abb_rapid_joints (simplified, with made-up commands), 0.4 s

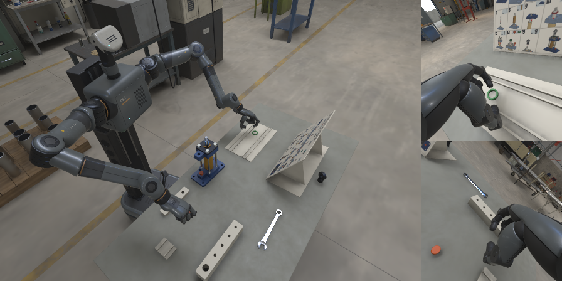R joints 90 95 -118 114 52 -28 64, 581 -376 937, 0 0 -100, 100 0 0, 14, tips 17 26 108, 26 67 109, 6 44 75, -13 41 67. L joints 78 73 -117 96 29 -32 132, 653 339 850, 17 -26 -95, -80 -60 2, 25, tips 17 -18 108, 26 -74 109, 6 -44 75, -13 -40 67. Torso joints 663. Base. Camera 920 -744 1839, -32 64 -70, 92 40 -6
T_ROB_R: MoveAbsJ [90.1,94.5,-118.2,114.3,52.5,-28.4,63.9], v10, fine, tool0;
T_ROB_R: g_MoveTo 13.5;
T_ROB_R: Set_thumb [17.0,25.6,107.8];
T_ROB_R: Set_index [25.8,67.2,109.4];
T_ROB_R: Set_middle [5.6,44.1,74.6];
T_ROB_R: Set_ring [-13.1,40.6,66.7];
T_ROB_L: MoveAbsJ [78.3,73.2,-117.3,96.3,29.5,-31.9,131.7], v10, fine, tool0;
T_ROB_L: g_MoveTo 24.8;
T_ROB_L: Set_thumb [17.3,-17.8,107.7];
T_ROB_L: Set_index [26.5,-74.2,109.2];
T_ROB_L: Set_middle [5.6,-44.0,74.8];
T_ROB_L: Set_ring [-13.1,-40.4,66.6];
Set_torso [663.5];
Set_base [0.0,0.0,0.0];

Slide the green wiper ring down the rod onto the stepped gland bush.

T_ROB_R: MoveAbsJ [90.0,94.6,-118.2,114.3,52.4,-28.3,64.0], v10, fine, tool0;
T_ROB_R: g_MoveTo 13.6;
T_ROB_R: Set_thumb [16.8,24.9,107.8];
T_ROB_R: Set_index [25.9,67.3,109.8];
T_ROB_R: Set_middle [5.6,43.9,73.8];
T_ROB_R: Set_ring [-13.3,40.5,66.2];
T_ROB_L: MoveAbsJ [74.7,67.3,-116.5,83.4,31.1,-25.2,133.6], v150, fine, tool0;
T_ROB_L: Set_thumb [17.3,-18.2,108.2];
T_ROB_L: Set_index [26.6,-73.5,109.1];
T_ROB_L: Set_middle [5.6,-44.0,74.9];
T_ROB_L: Set_ring [-13.2,-40.6,67.0];
